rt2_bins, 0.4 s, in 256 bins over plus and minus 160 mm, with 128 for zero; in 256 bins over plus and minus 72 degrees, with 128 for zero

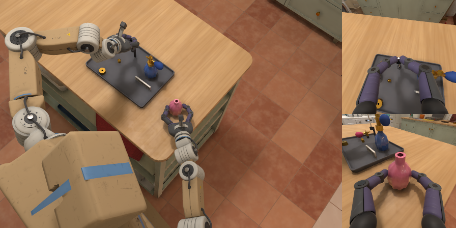R 494 181 38, 51 79 -34, 84 -55 0, 48, tips 0 -32 146, 0 33 146. L 516 481 155, 71 29 -64, 38 -92 0, 1, tips 0 8 145, 0 -9 146. Base. Camera 44 -206 1298, 30 27 -91, 75 -66 5

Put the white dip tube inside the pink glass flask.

0 128 128 128 128 128 128 187 128 128 128 128 128 128 114 87 154 128 128 117 254 128 128 128 128 128 128 128 128 128
